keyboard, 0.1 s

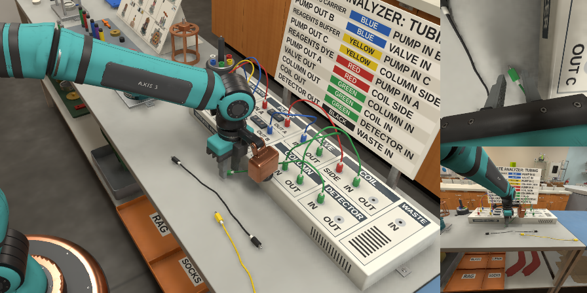R 24 743 778, -2 100 3, 76 0 65, 29. Camera 769, 0 65 76, 100 0 0

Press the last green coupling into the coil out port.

> f1
